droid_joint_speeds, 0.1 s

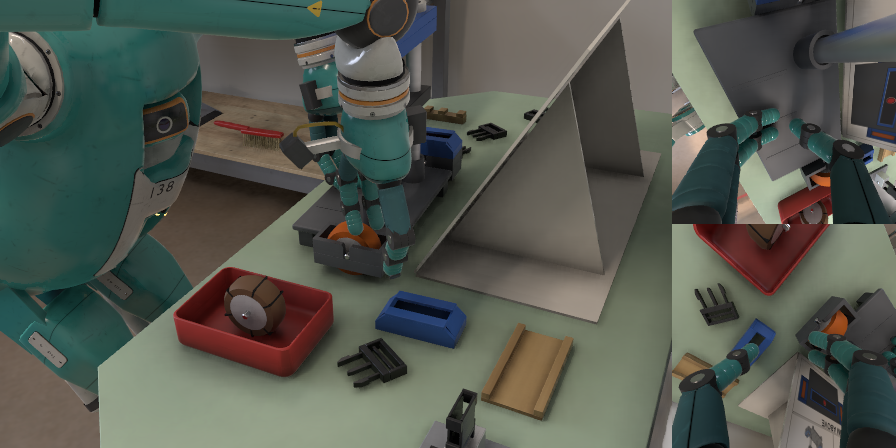R joints -20 139 52 96 128 -74 -88, 502 -256 899, -2 12 -99, -55 82 11, 55, tips 0 -37 145, 12 35 147, -12 35 147. L joints 129 37 -76 113 -96 84 76, 434 -77 869, 27 -14 -95, 83 -46 31, 11, tips 0 15 145, 12 -13 147, -12 -14 146. Torso joints 330. Camera 638 -818 1257, -26 82 -51, 96 27 -5

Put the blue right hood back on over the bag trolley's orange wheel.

[-0.24, 0.15, 0.13, -0.31, -0.20, -0.10, -1.48, 0.27, 0.000, 0.000, 0.000, 0.000, 0.000, 0.000, 0.000, 0.000, 0.000, 0.00, 0.00, 0.00, 0.00, 0.00, 0.00, 0.00, 0.85, 0.000, 0.000, 0.000, 0.000, 0.000, 0.000, 0.000, 0.000, 0.000, 0.000]
